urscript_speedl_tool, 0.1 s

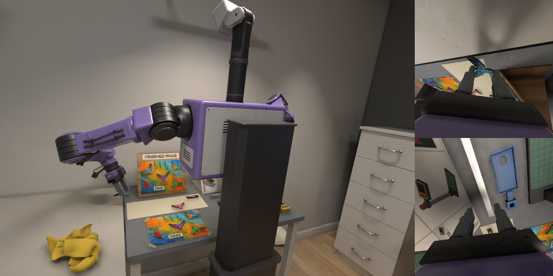R 138 445 1072, 0 100 -1, 27 -1 -96, 46. L -376 498 927, 44 90 -1, 3 -1 100, 39. Base. Camera 560, 2 21 98, 100 -8 0

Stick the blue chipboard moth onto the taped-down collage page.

speedl(in_tool([0.000, 0.000, 0.000, 0.00, 0.00, 0.00]), a=5) # right
rq_move(130) # right
speedl(in_tool([-0.153, -0.079, 0.094, 0.69, 0.00, 1.39]), a=5) # left
rq_move(173) # left
set_base([0.000, 0.000, 0.00])
